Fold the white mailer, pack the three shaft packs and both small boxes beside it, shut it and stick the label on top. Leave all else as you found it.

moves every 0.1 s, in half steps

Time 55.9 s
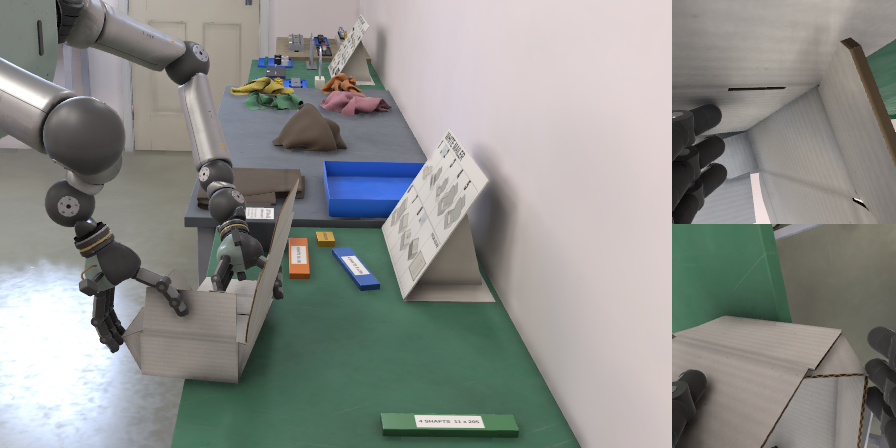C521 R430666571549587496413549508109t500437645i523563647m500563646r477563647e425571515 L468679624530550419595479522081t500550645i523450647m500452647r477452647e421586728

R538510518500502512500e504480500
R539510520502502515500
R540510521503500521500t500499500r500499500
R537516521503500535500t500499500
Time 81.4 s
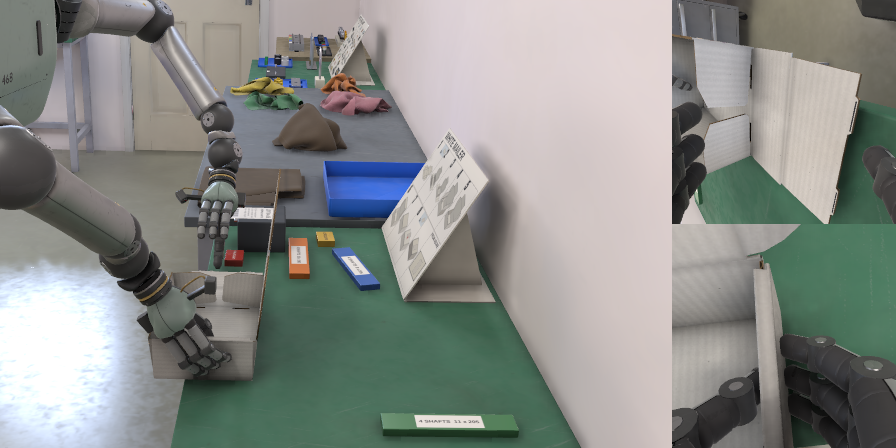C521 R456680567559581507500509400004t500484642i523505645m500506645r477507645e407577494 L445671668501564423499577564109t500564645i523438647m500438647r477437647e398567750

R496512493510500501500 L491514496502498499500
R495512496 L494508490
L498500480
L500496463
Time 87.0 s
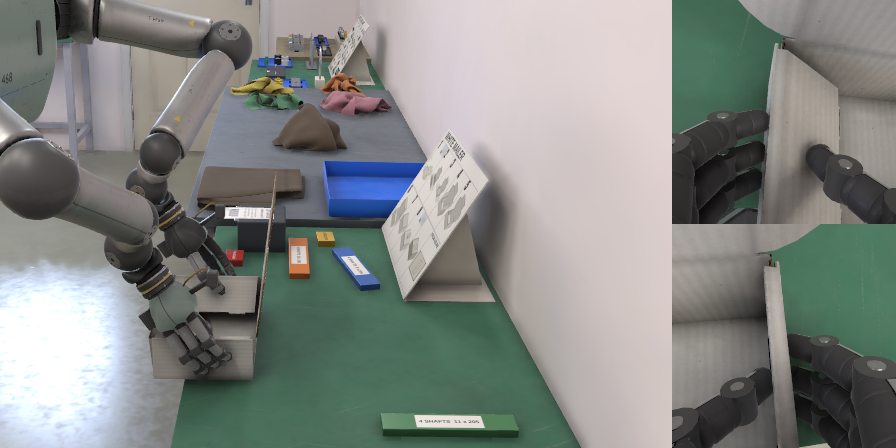C521 R456680569559580492500491400003t500486641i523508646m500507645r477506645e412583502 L453674629559580494503490401025t500523642i523481644m500480645r477479645e449569679

L509512495514500501500t500509504i500488503m500487503r500489503
L504510500512498500500t500508503i500494501m500494501r500494501
L501504502510498501500i500499500m500499500r500499500e496516481
L499502503
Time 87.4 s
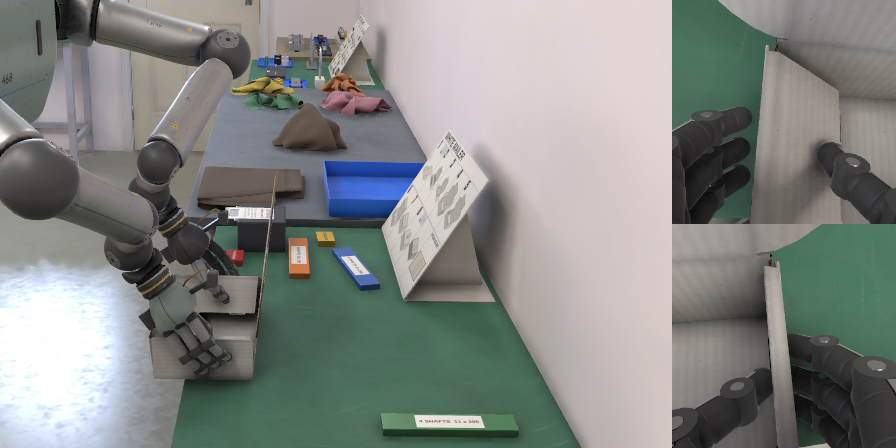C521 R456680569559580493500491400003t500486641i523508646m500507645r477506645e412583502 L454676628559581501503499400046t500533646i523470647m500469647r477470647e449572673

Lm500502500
Lt500499500m500501500
hold
L499502503t500498499i500503500m500503500r500504500
L498504505t500497499i500505500m500506500r500505500
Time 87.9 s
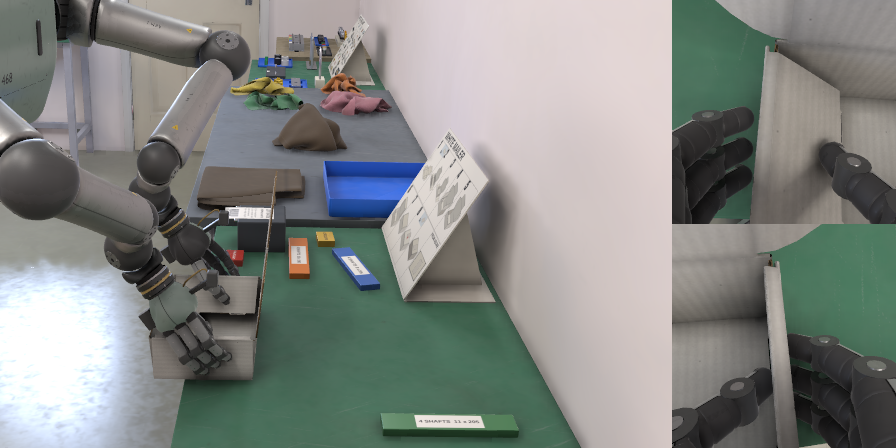C521 R456680569559580493500491400003t500486641i523508646m500507645r477506645e412583502 L454676628559581501503499400044t500533646i523472646m500472647r477472647e449572673

L499506510500498500500r500505500
L497508511t500498499i500505500m500506500r500505500
L497508511t500498499i500505500m500506500r500505500
L497508511t500498499i500505500m500506500r500505500
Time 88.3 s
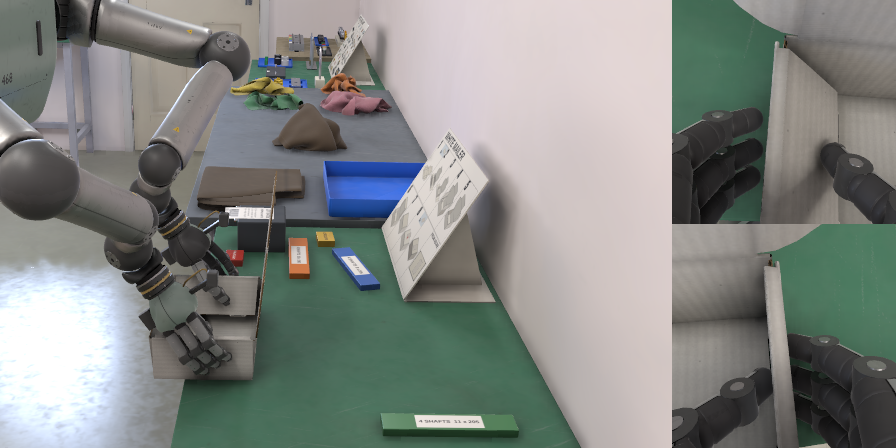C521 R456680569559580493500491400003t500486641i523508646m500507645r477506645e412583502 L454677629559581501504499400038t500534645i523478646m500479647r477478647e449573674

L497508511498500501500t500499500i500505500m500506500r500505500
L497508511t500499500i500505500m500506500r500505500e496508525
L497506511496500500500i500505500m500506500r500505500e493512541
L498504508486498499500t500499500i500505500m500506500r500506500e490502560
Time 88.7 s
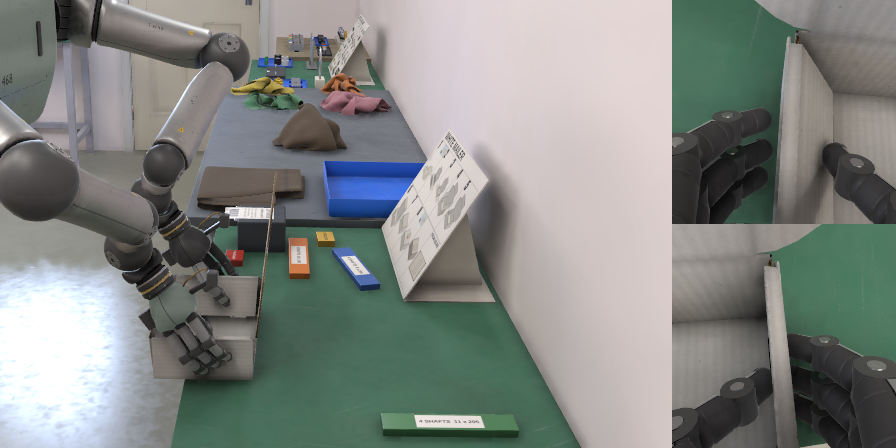C521 R456680569559580493500491400003t500486641i523508646m500507645r477506645e412584502 L454679631559581498503496400032t500535645i523483646m500486647r477483647e448574680

L497500506481498499500i500505500m500506500r500506500e493486568
L497498506479500500500i500505500m500506500r500506500e495468560
Ri500491496 L498498505478500498500t500499500i500505500m500506500r500506500e501456543
L497496504477500499500t500499499i500505500m500506499r500506499e502452524
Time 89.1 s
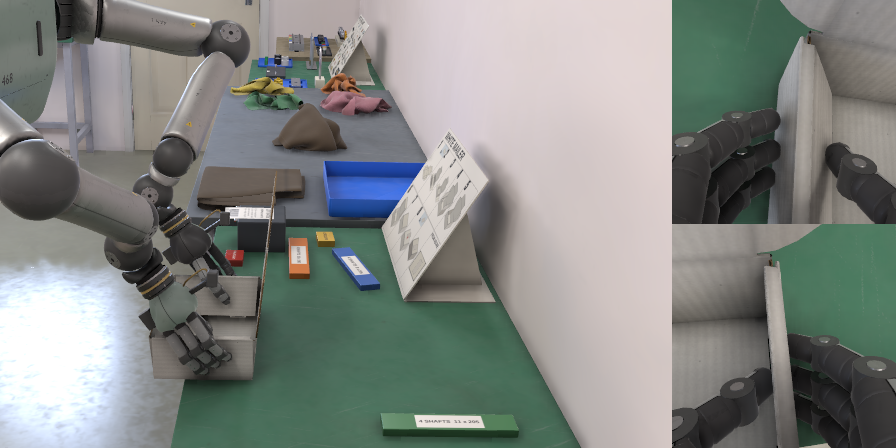C521 R456680569559580492500491400003t500486641i523508646m500507645r477506645e412583502 L454679631560579487504481402029t500537646i523489647m500491648r477489647e447569692

L497496502477500499500i500505500m500501499r500501499e497468536
L498498501477500499500t500499499i500505500e476508571
L498498501477500499500t500499500i500505500r500501499e459536587
L499496503477500499500t500490498i500503498m500507497r500508497e458536576
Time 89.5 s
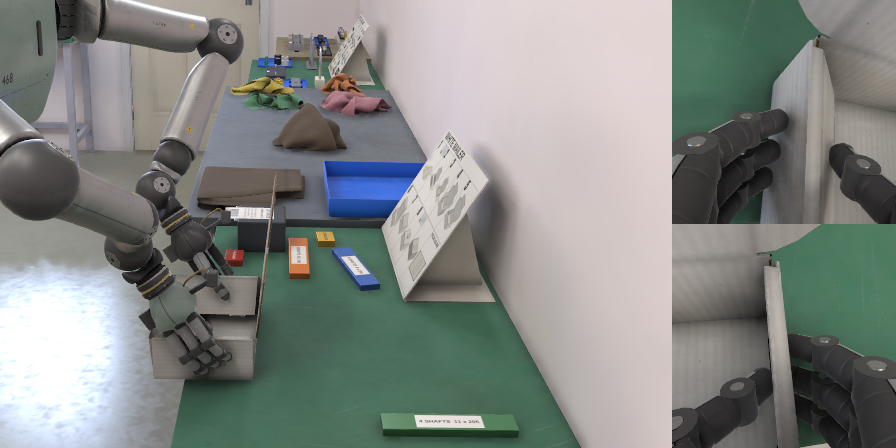C521 R457680569559580492500491400003t500486641i523508646m500507645r477506645e412583502 L454678632559576474504465406032t500540645i523494647m500490647r477486647e442570705

L499496503476502498500t500479496i500507496m500512496r500514495e464530555
L500496500476502498500t500470492i500510494m500516494r500519493e469526543
L500496500480500497500m500515494r500519493
Lt500478493i500508497m500516494r500522492
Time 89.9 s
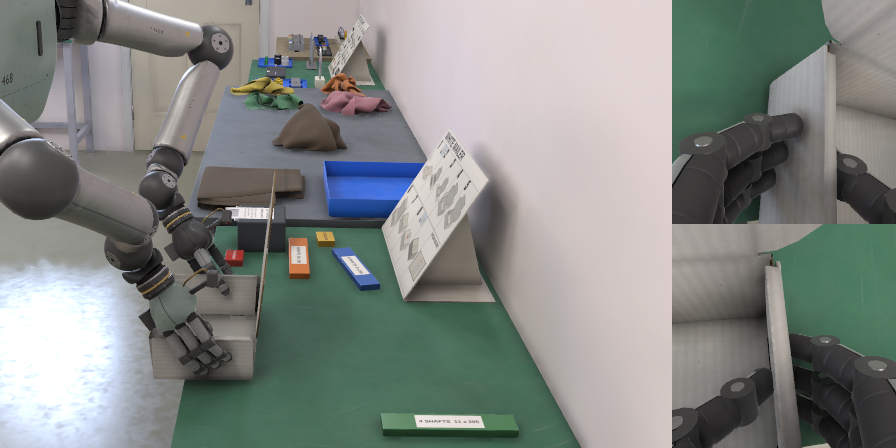C521 R457681568559580492500491400003t500486641i523508646m500507645r477507645e412583502 L454678633560572464503453412015t500529644i523503641m500496646r477489647e436575714

L502496495m500516493r500523491
Lt500479493i500505499m500516493
hold
L501496493497498499500e497506502
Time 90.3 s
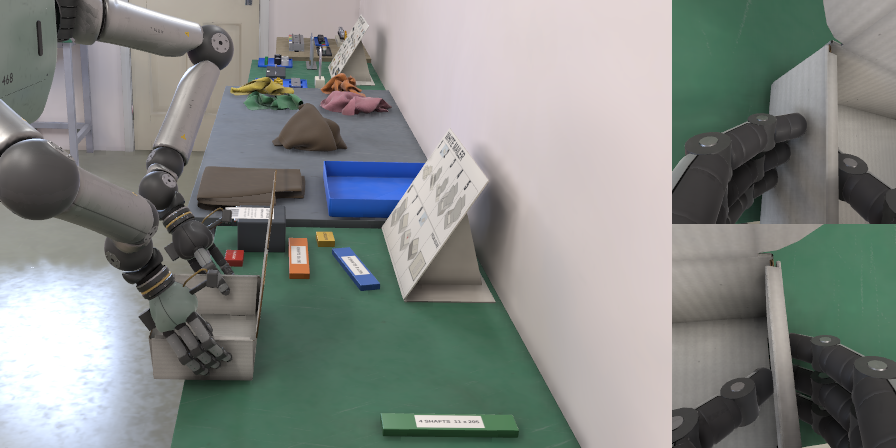C521 R457681568559580492500491400003t500486641i523508646m500507645r477507645e412583502 L454678633560572465503454411015t500530644i523505642m500497646r477490647e436575714

L500498491504498500500e495510503
L500498491514500501500e495510503
L498500488524500502500e490520506
L498500488531500501500e477544508
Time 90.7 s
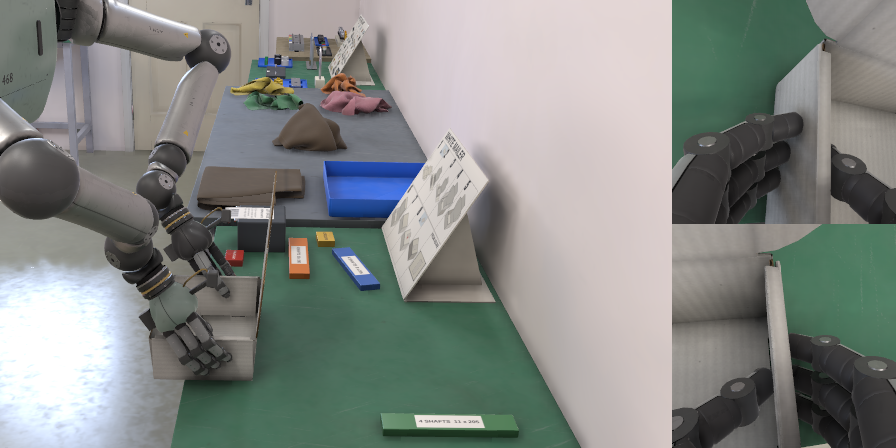C521 R457681568559580492500490400003t500486641i523508646m500507645r477507645e412583502 L454678633560577477504468405013t500528644i523502643m500497646r477493647e434578715

L498500488531500501500i500507496r500518491e465566508
L498500488531500503500i500510495r500517492e458588498
L498502488530502504500t500481494i500512493r500516492e450602484
L498504488529502502500e439614472
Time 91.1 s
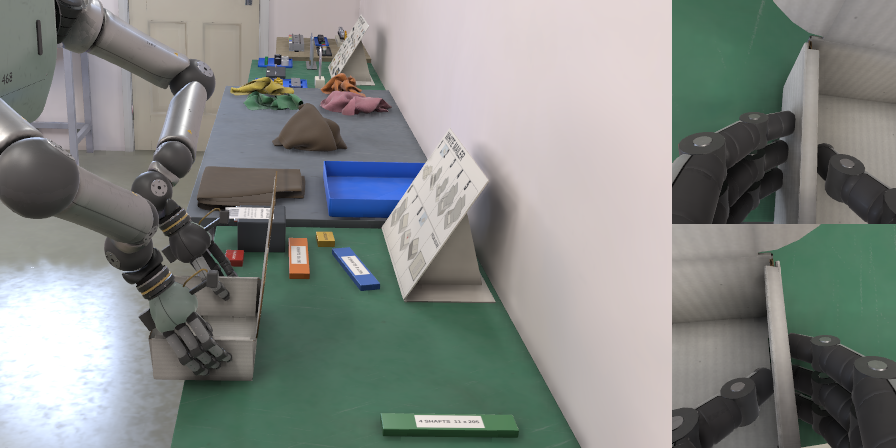C521 R457681568559580492500490400003t500486641i523508646m500507645r477507645e412583502 L454677632559580494504490401012t500526643i523499644m500497647r477495647e426594716

L499508489526502501500t500483495i500515492m500516492r500514493e428616462
L498514492524500502500t500481493i500510495m500514492e434600457
L499520494522500502500e449576458
L499522494516502505500e469546465
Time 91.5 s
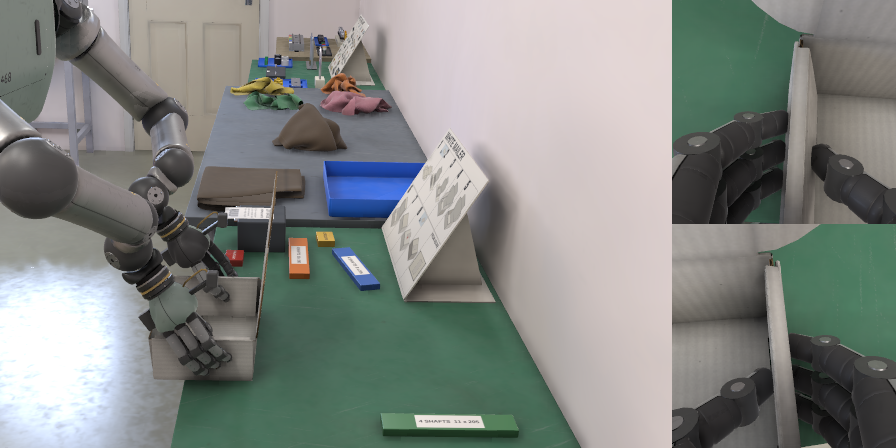C521 R456681568559580492500490400003t500486641i523508646m500507645r477507645e412583502 L454678632560580507505504400011t500524642i523495645m500495647r477495646e412614709

L498524497512502505500e486526476
Le500510484
hold
hold
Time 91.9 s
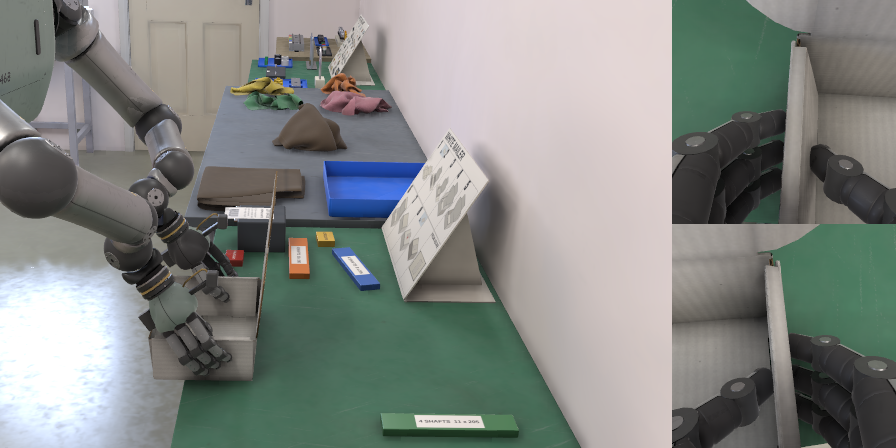C521 R456681568559580492500490400003t500486641i523508646m500507645r477507645e412583502 L454678631560580508505507400011t500524642i523494646m500495647r477495646e409617707

L496518497492504502500
L497516499480504502500
L497514502474502503500e596380531
Ri500491497r500489495 L497512502472500504500e575384527
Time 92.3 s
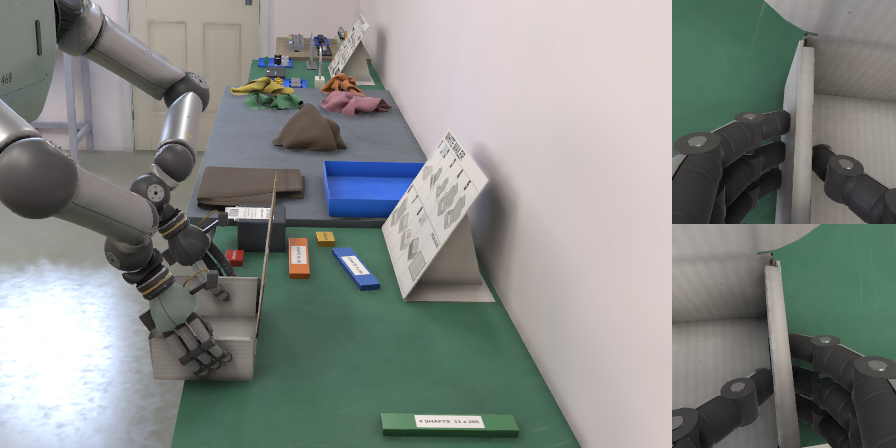C521 R457681568559580492500490400003t500486641i523508646m500507645r477507645e412583502 L454678632560580496504491400011t500525642i523497645m500496646r477495646e423601713

L497508502473502501500e561392514
L497506499473502501500
L497502499470502501500e528436505
L496500497468500500500i500507497m500513494e506464515
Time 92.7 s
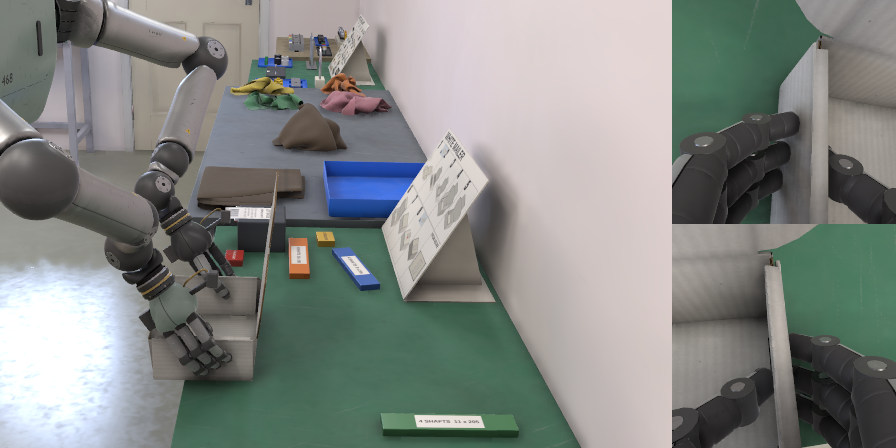C521 R457681568559580492500490400003t500487641i523508646m500507646r477507645e412583502 L454679632560578479504472404009t500525642i523502643m500498645r477495646e433582716

L498496497468500500500e486492524
L500494496471500498500i500503499m500511495e474508531
L500494496486500499500t500481494i500504500m500513495r500518493
L501494493502498499500
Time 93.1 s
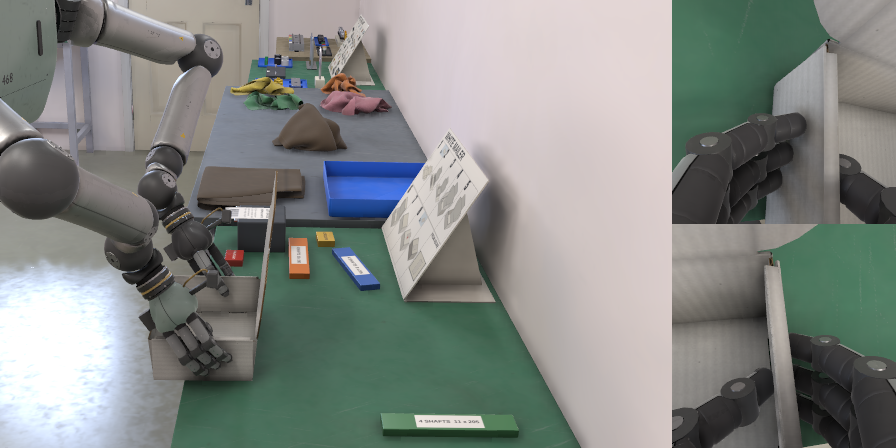C521 R457681568559580492500490400003t500487641i523508646m500508646r477507645e412583502 L454678633559575470503461408007t500524643i523505643m500499646r477494647e429581721

L501496490518498499500
L498500488526500501500
L498500488529500502500e488548484
L498500488528500500500t500482492m500514493e465578490
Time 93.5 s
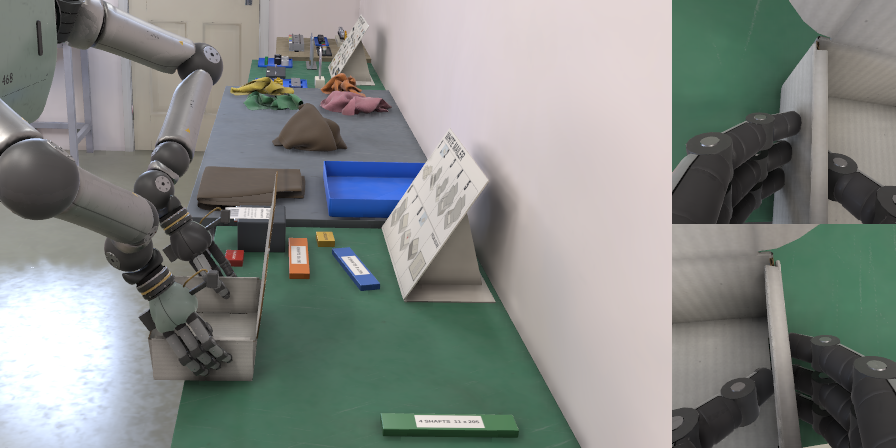C521 R457681568559580492500490400003t500487641i523508646m500508646r477507645e412583502 L454678632559579486503481402005t500521643i523502645m500499647r477496647e430585717

L498502488528500500500i500506497e445604483
L498504488529500502500i500508496e434618468
L499508489527500503500e433612455
L499514489522500502500i500512494r500513493e444588453
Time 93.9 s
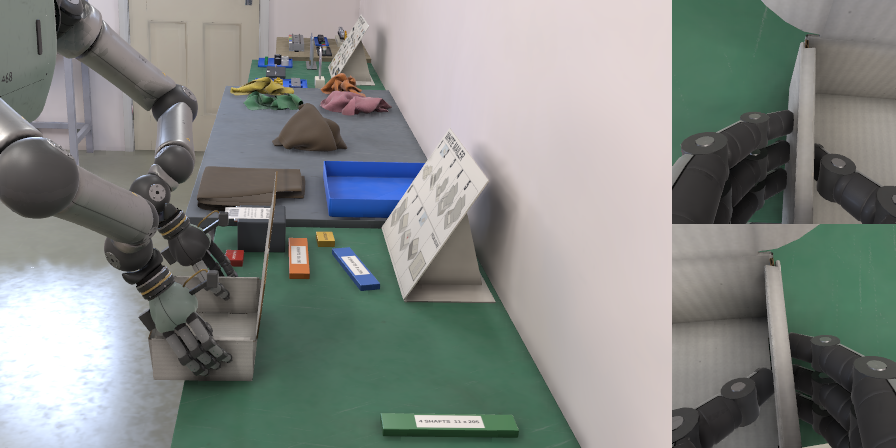C521 R457681568559580492500490400003t500487641i523508646m500508646r477507645e412583502 L454678632560580503504501400003t500520642i523498646m500499647r477498646e417608713

L498518492517500502500e460562461
L496520493512500505500e476540470
L497520495507502505500e493518479
L497520495e505506488
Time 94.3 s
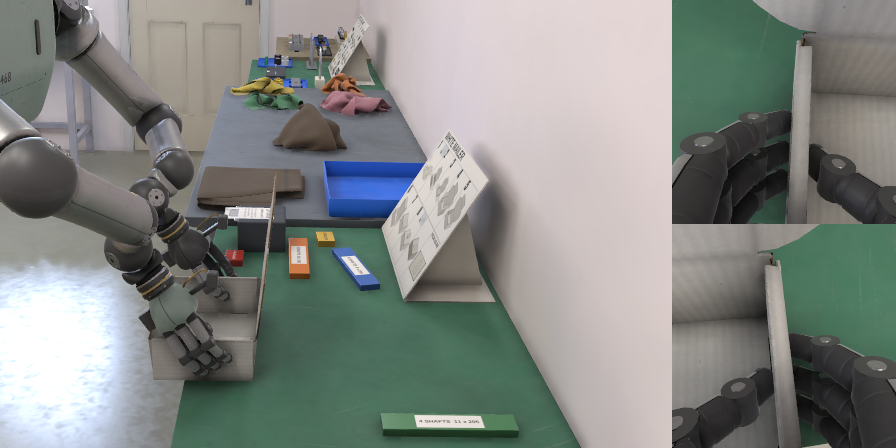C521 R457681568559580492500490400003t500487641i523508646m500508646r477507645e412583502 L454678632559580509505507400003t500519641i523498646m500499647r477499646e409617708

Le507502492
Lt500486495
hold
R495508503 L496514493
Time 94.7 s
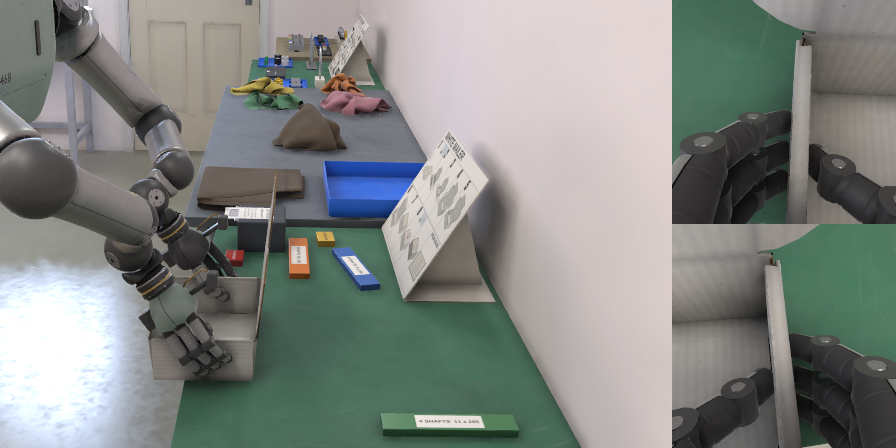C521 R457681568559580492500490400003t500487641i523508646m500508646r477507645e412583502 L454678632559580509505507400003t500520641i523498646m500499647r477499645e409618707

R495504503 L496506493
R499502503 L502502495
R509502504 L512502493
R525502507 L528504496
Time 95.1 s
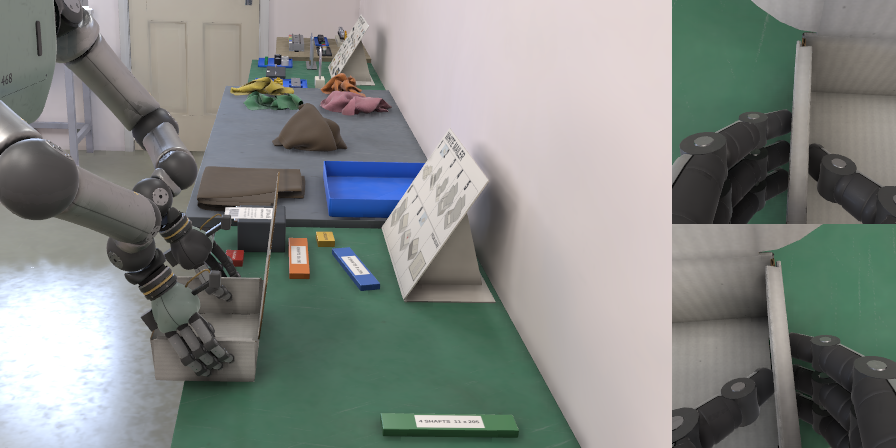C521 R458681568559580492500490400003t500487641i523509646m500508646r477507645e412583502 L456678632559581509504508400003t500520642i523498646m500499647r477499645e407619707

R542502509 L543504499
R552502512 L551504501
R554502511 L554504502
R550502511 L549504502
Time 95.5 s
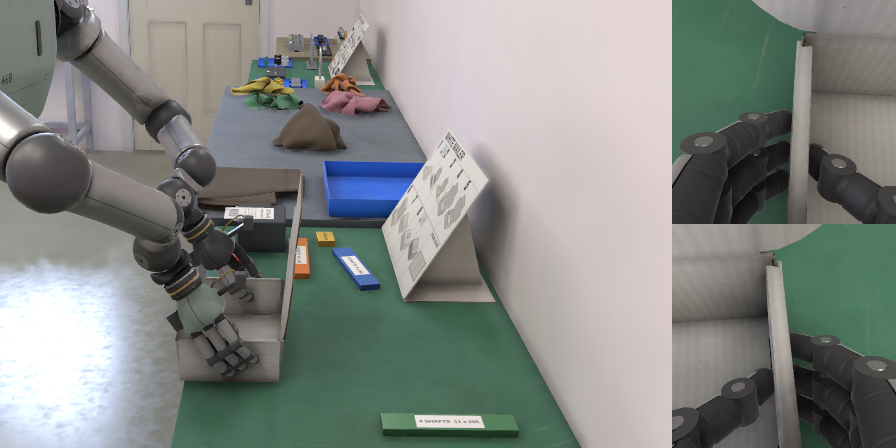C521 R469681568559580492500490401003t500487641i523509646m500508646r477507645e415582505 L467678632559581509504508400003t500520642i523498646m500499647r477499645e414615706

R538502511 L538504502
R523502508 L523504501
L509504500
hold
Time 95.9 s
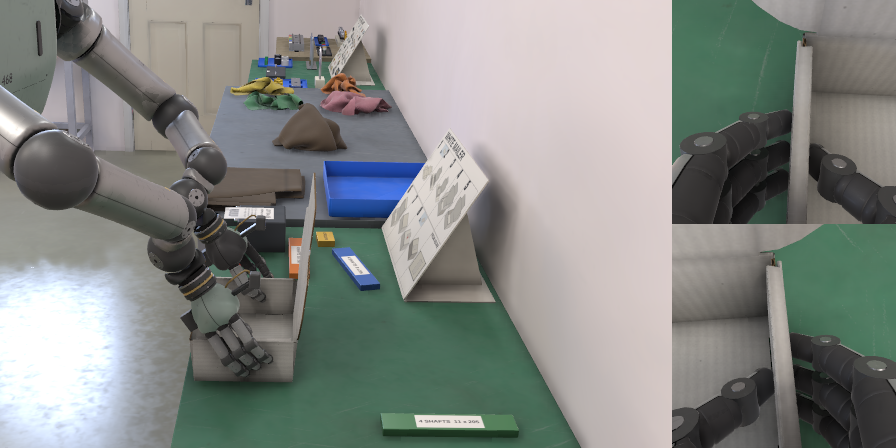C521 R473681568559580492500490400003t500487641i523509646m500508646r477507645e417582507 L472678633559581509504508400003t500520642i523498646m500499647r477499645e418612706

R499502507 L499504498
hold
Rt500508496i500494498m500493497r500493497 Lt500491497i500507497m500508496r500506497
Rt500501500i500499500m500499500r500499500 Lt500499500i500501500m500501500r500501500
Rt500499500i500501500m500501500r500501500 Lt500501500i500499500m500499500r500499500
hold
Rt500499500i500500499m500500499r500500499 Lt500501500i500500499m500500499r500499499
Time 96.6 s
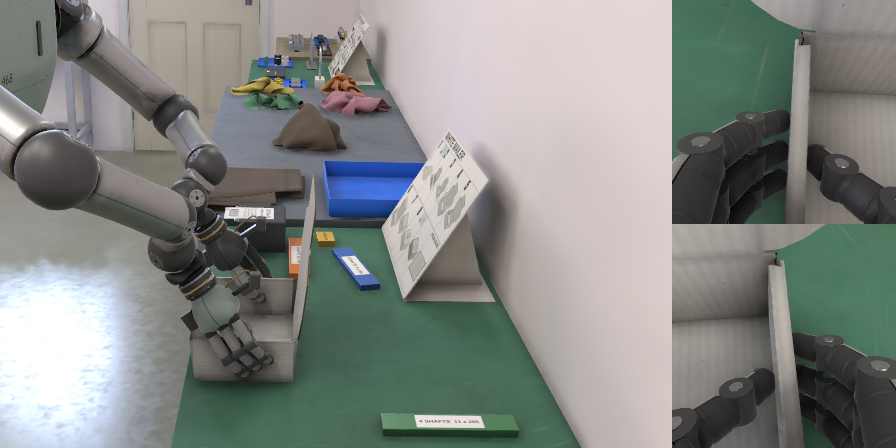C521 R474681569559581492500490400007t500486641i523511647m500511646r477510646e417582507 L472678632558581509504508400007t500522642i523495647m500496647r477497646e418611705

Rt500498500i500500499m500500499r500500499 L498500501502500499500t500501500i500500499m500500499
Rt500495500i500504499m500503499r500503499 L497500499t500505500i500496499m500496499r500496499
Rt500486502i500512499m500512500r500513500 Lt500512502i500488500m500489499r500488500
Rt500484503i500515499m500516500r500517500 Lt500515502i500480499m500481499r500481500
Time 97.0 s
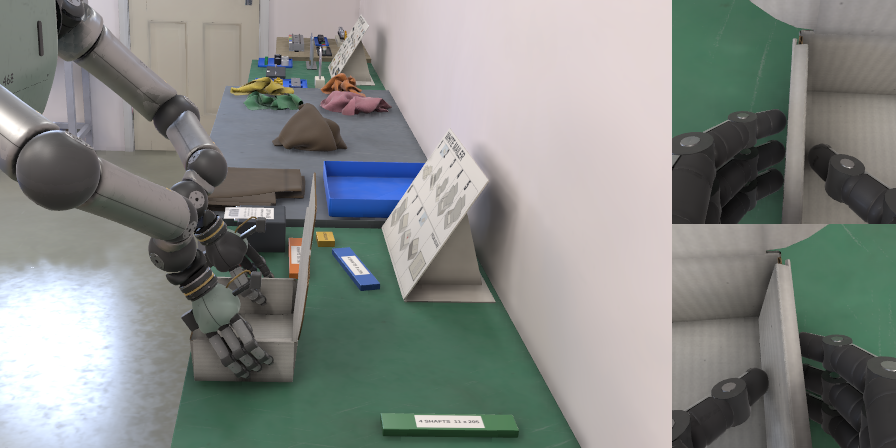C521 R474681569559581493500491400021t500478642i523518646m500517646r477516645e417582507 L472679632559581509504509400019t500528643i523489646m500491646r477491645e418612705

Rt500483504i500514500m500516500r500516501 Lt500512502i500481500m500482500r500482501
Rt500486503i500507501m500507501r500507501 Lt500506501m500486500r500486501
Rt500489502i500502501 Lt500502501i500495501m500493501
Lt500499501
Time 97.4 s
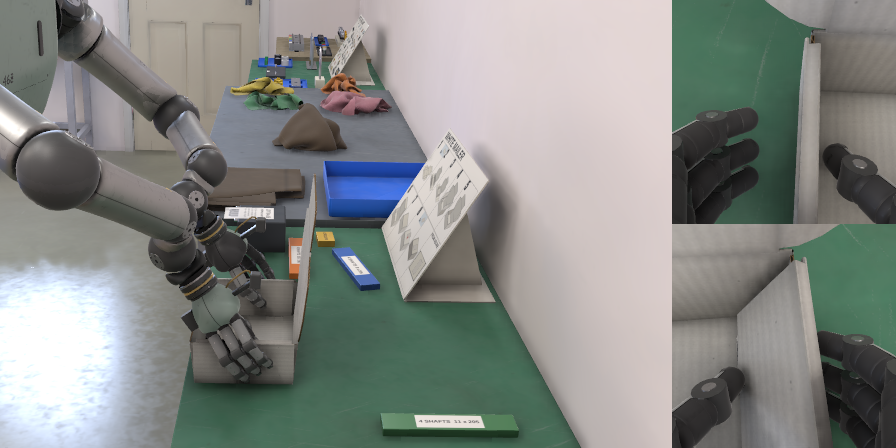C521 R474681569559581493500491400047t500463645i523527647m500527647r477527646e417582507 L472679632559581509504509400043t500536644i523474646m500475646r477475646e418612705

Rt500496501i500499500 L498498501
Rt500499501i500499500m500499500 Lt500497500
Rt500501500 Lt500497500
Rt500503500 Lt500497500
Rt500504500 Lt500497500
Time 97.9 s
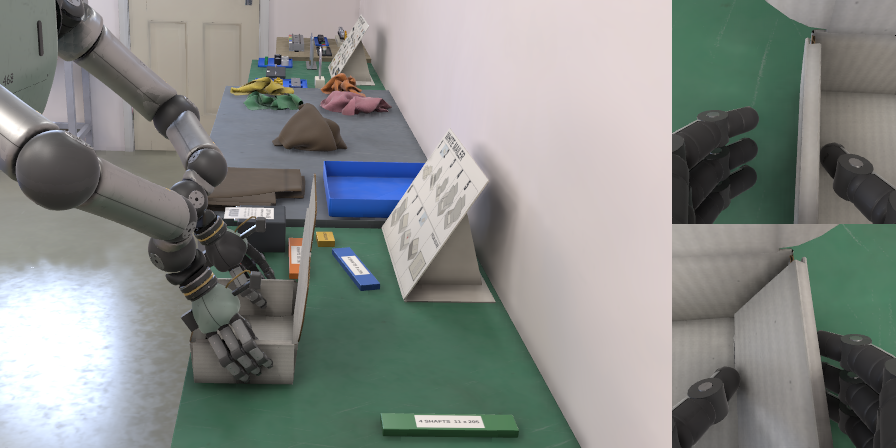C521 R474681569559581493500491400048t500461646i523526647m500526647r477526646e417582507 L472679632559581509504509400041t500533645i523474646m500474647r477474646e418612705

Rt500505500 Lt500497500
Rt500506499 Lt500496500
hold
Ri500499500m500498500 Lt500496500
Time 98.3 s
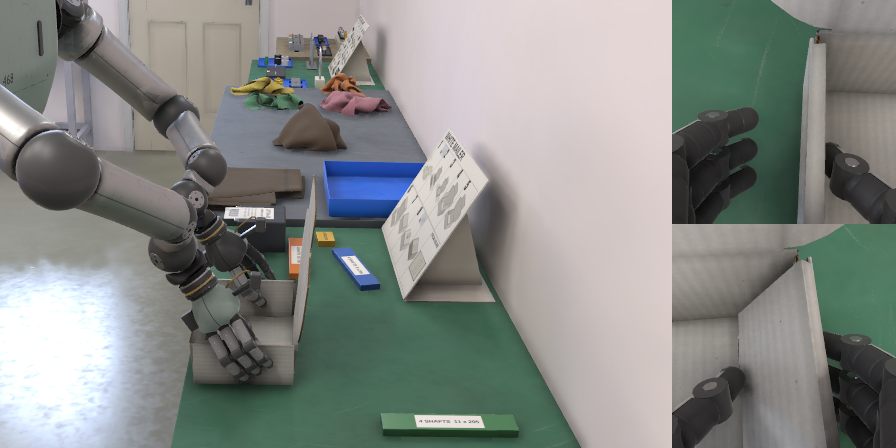C521 R474681569559581493500491400044t500465645i523526647m500526647r477526646e417582507 L472679632559581509504509400039t500531645i523474646m500474647r477474646e418612705

Rt500507498i500497499m500497499r500498499
Rt500506499m500496499r500497500 Lt500496500
Rt500506499i500497499
Ri500497500r500498500
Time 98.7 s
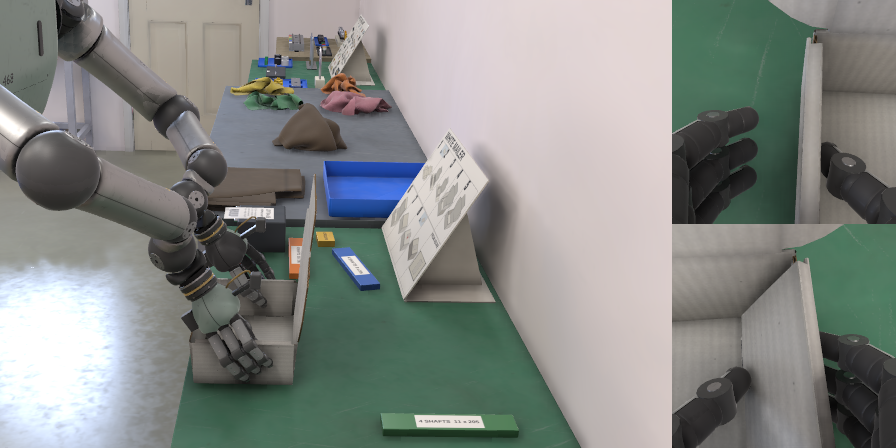C521 R474681569559581493500491400037t500469644i523524646m500523646r477524646e417582507 L472679632559581509504509400037t500529645i523474646m500474647r477474646e418612705

Rt500504499i500497500m500498500r500498500 Lt500497499
Rt500505499i500496500m500497500r500497500
Rt500506499m500497500
Rt500504500
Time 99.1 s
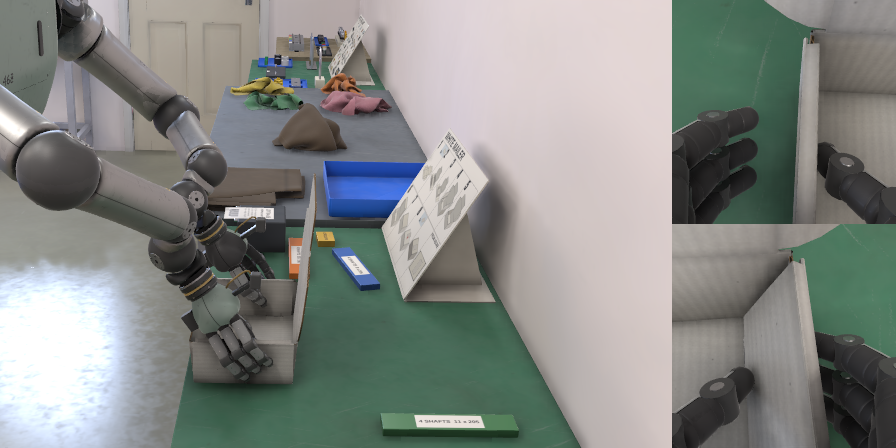C521 R474681569559581493500491400032t500471644i523521646m500521646r477522646e417582507 L472679632559581509504509400035t500527645i523474646m500474647r477474646e418612705

hold
Rt500501500
Rm500499500r500499500 Lt500499500
Ri500498500
Lt500499500
R497500499i500499500 Lt500500499
Rt500500501r500501500 Lt500501500
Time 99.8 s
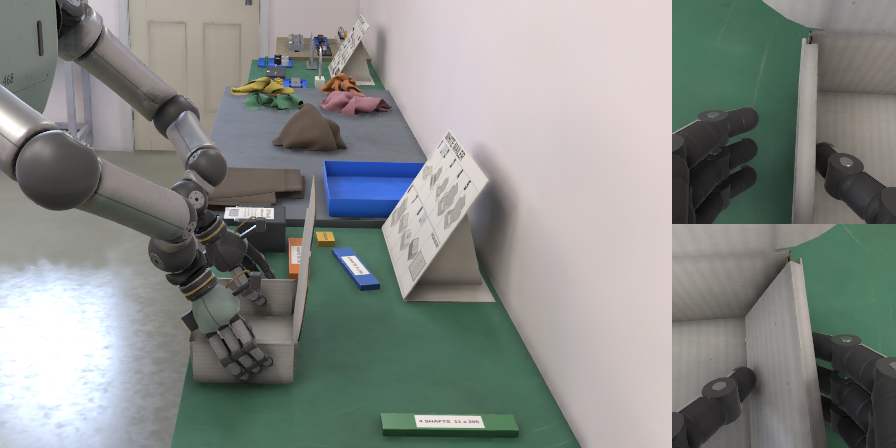C521 R474681569559581493500491400030t500472644i523520646m500520646r477520646e417582507 L472679632559580509504509400035t500527645i523474646m500474647r477474646e418611705

hold
hold
hold
Le519484494
Rt500500499 Le536472487
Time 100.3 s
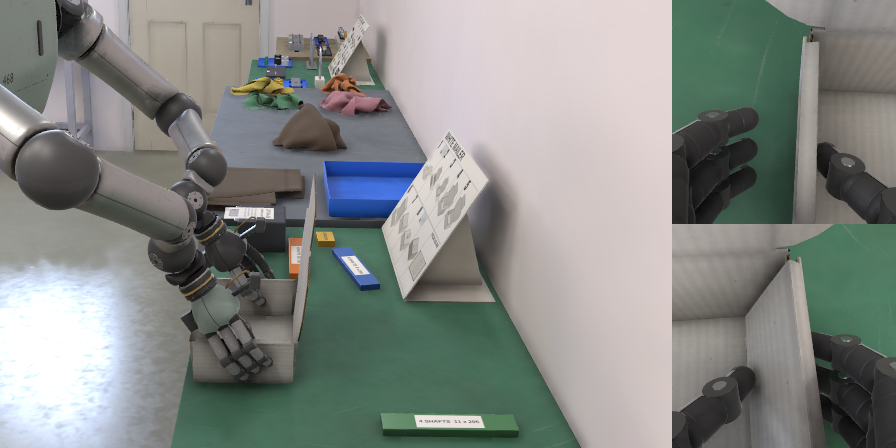C521 R473681569559581493500491400031t500471645i523520646m500520646r477521646e417582507 L472679632559580509504509400036t500528645i523474646m500474647r477474646e420610705

Rm500501500 Le543466483
Le544464480
Le545460482
Le545456477
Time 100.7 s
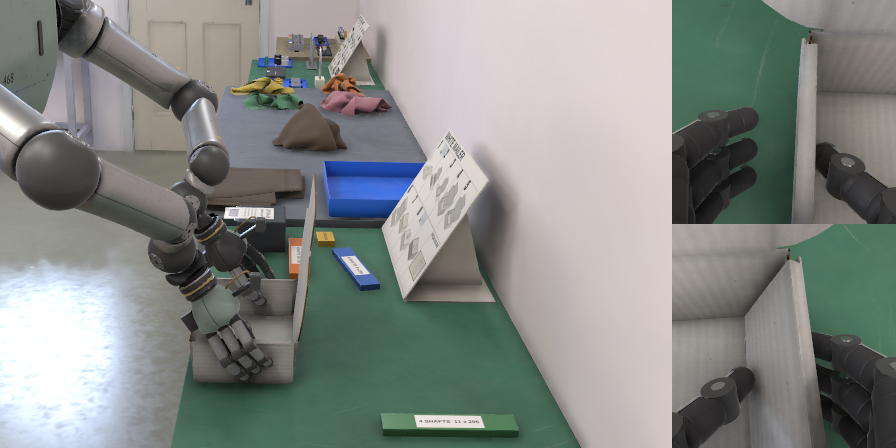C521 R474681569559581493500491400032t500471644i523520646m500520646r477521646e417582507 L472679632559580509504508400036t500528645i523474646m500474647r477474646e429602701

Le545452475
Le544448473
L498498501e543446471
Le541444468
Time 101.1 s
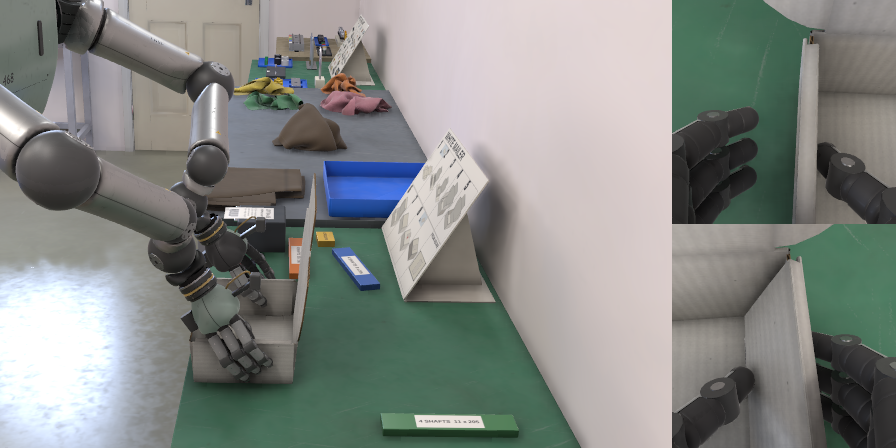C521 R473681569559581493500491400032t500471644i523520646m500520646r477521646e417582507 L472679632559580509504508400036t500528645i523474646m500474647r477474646e438591695

L498498501e539442462
Le537440459
R497498499501500497500 L498492501e527450466
R496498500502500495500 L499480503e516462480
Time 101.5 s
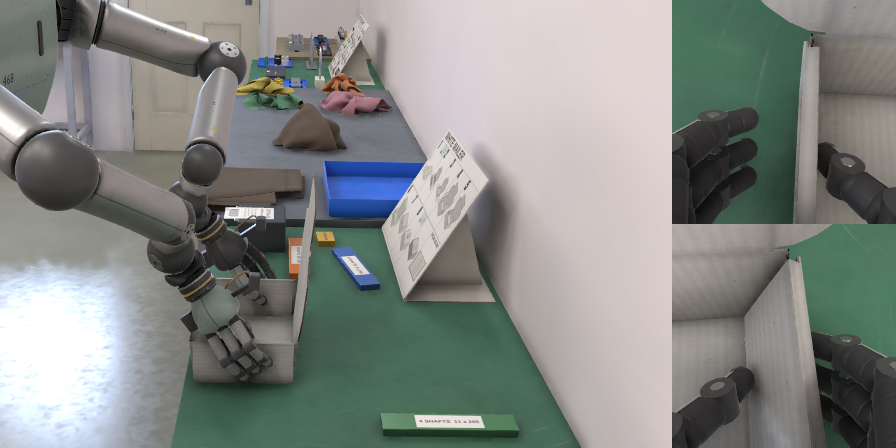C521 R473681569559580493500491400032t500471644i523520646m500520646r477521646e417582507 L472678632559580509504508400036t500528645i523474646m500474647r477474646e445579688

R491498500504498491500 L498460501e511468491
R486498503507496484500 L498438501t500499500e511462496
R483498503509496479500 L496428500495492503500e516442491
R483498503509496479500 L492434498484476509500e515430489
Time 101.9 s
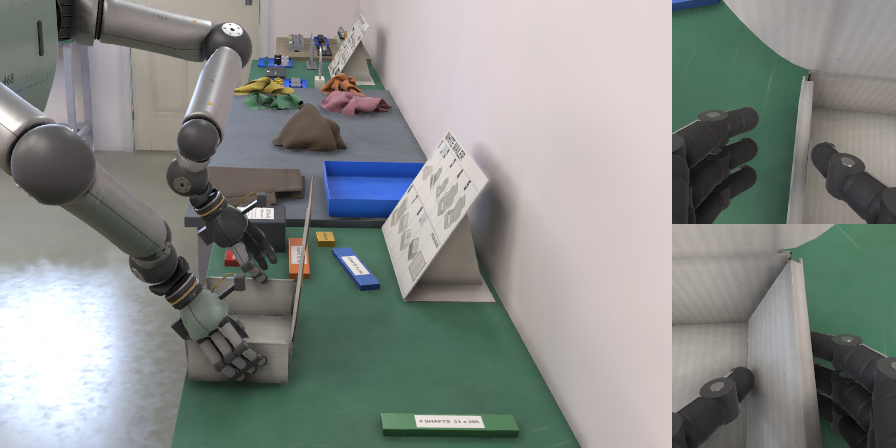C521 R471681570569573498501496400032t500471644i523521646m500521646r477521646e416579505 L471665632557582509508505400036t500528645i523474646m500474647r477474646e448570686

R487498501508496482500i500499500 L485450494471454514500e514424488
R491498500507496487500 L477468492456430520500e509428500
R493498499502498492500t500500501i500499500 L474480487448416527500e499458526
L476484481448412529500
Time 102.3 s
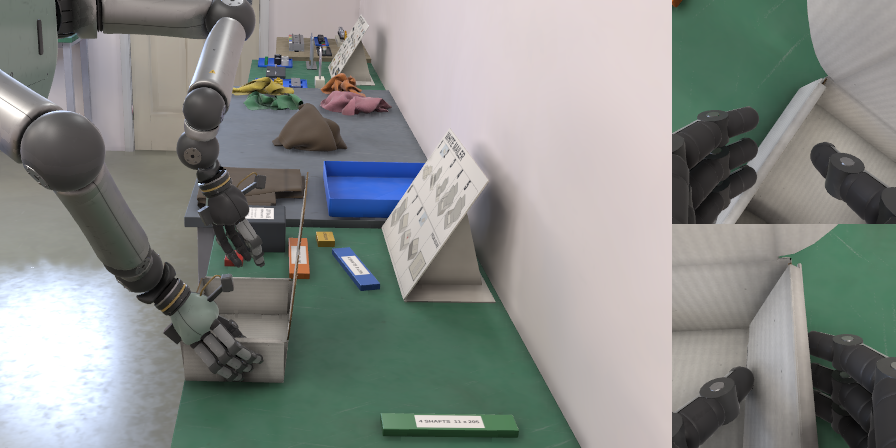C521 R469681570574568502503499400033t500470645i523522647m500521646r477521646e419575507 L466659630538592505558480421035t500528645i523474646m500474647r477474646e449556687

R498502501 L480484472453410531500
Rt500501500 L485484460461408533500
L489484451465408536500
L491484448465406536500
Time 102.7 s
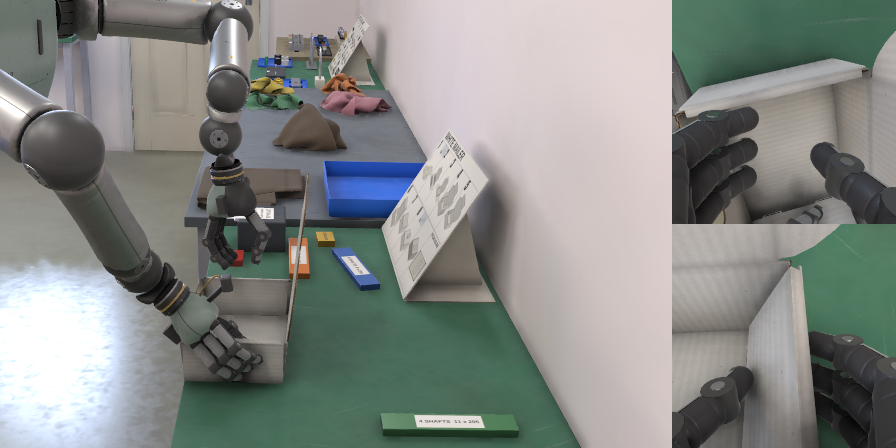C521 R469681569574568502503499400033t500470645i523522647m500521646r477521646e419575507 L463656621513599495598486484035t500527645i523474647m500474647r477474646e448560692

L497486446467406535500e496522509
L503488441468408534500
L516488434469410531500
L526492428471410530500
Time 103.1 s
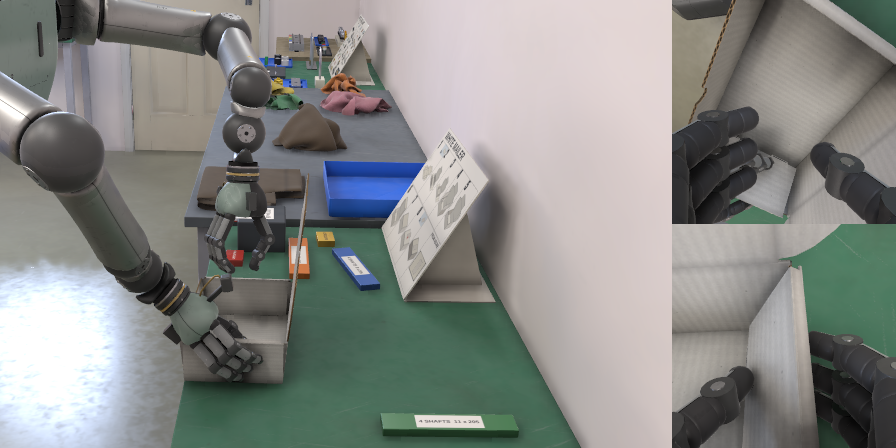C521 R469681570574568502503499400033t500470645i523522647m500521646r477521646e419576507 L465653607499597475585514551035t500527645i523474647m500474647r477474646e447566693

L532496427472412527500
L536496425473418526500
L532496427474430524500
L529498429476444523500
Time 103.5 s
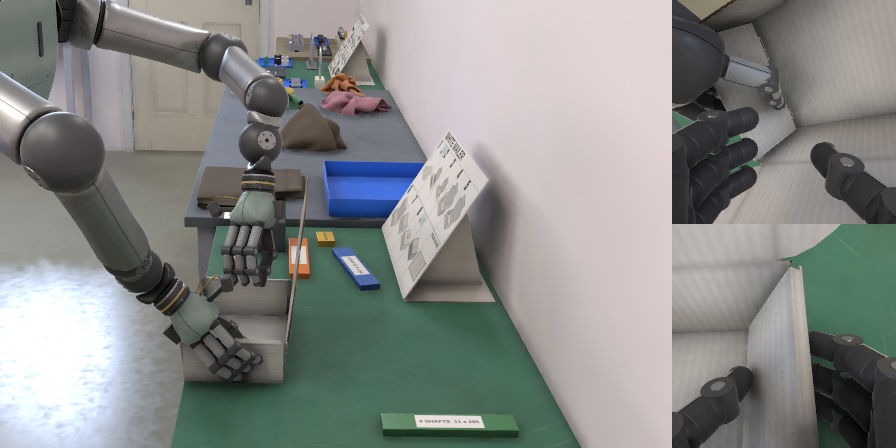C521 R469681570574568502503499400033t500470645i523522647m500521646r477521646e419576507 L472653590499590456539540583035t500527645i523474647m500474647r477474646e446576690

L525502433479456519500
L524502436480464518500
L523502439481470515500
L521502440481472515500
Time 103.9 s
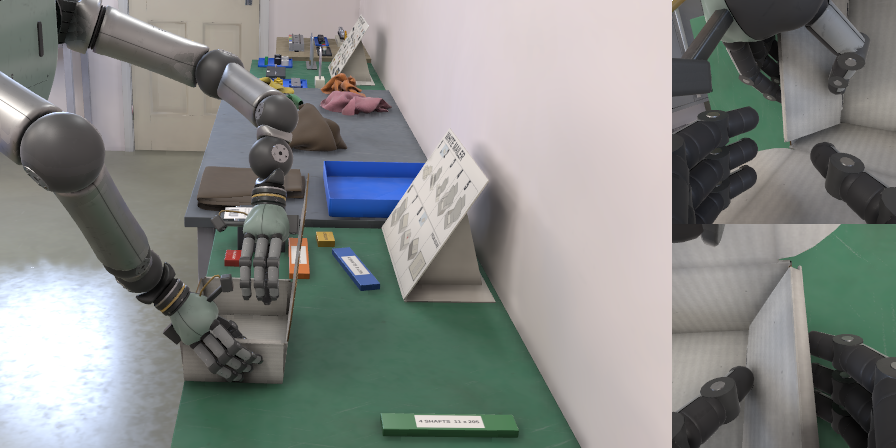C521 R469681570574567502503499400033t500470645i523522647m500521646r477521646e419576507 L478653576500583444510556582035t500527645i523474647m500474647r477474646e445583683

L517502452485476513500
L510500469491484508500
L505498484495490503500
L502498495
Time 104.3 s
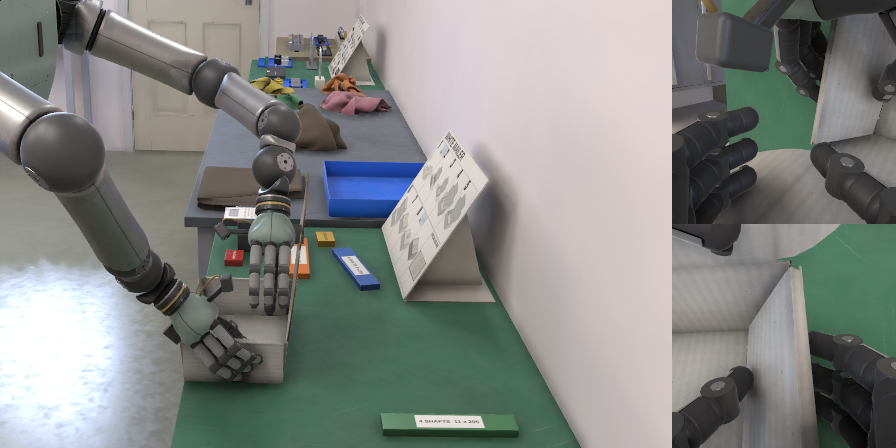C521 R469681570574567502503499400033t500470645i523522647m500521646r477521646e419576507 L480653569502579439497561579035t500527645i523474647m500474647r477474646e444587678

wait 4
L497498502
hold
hold
hold
Lt500497501i500501501m500501501r500501501
Lt500481502i500505503m500500505r500505503
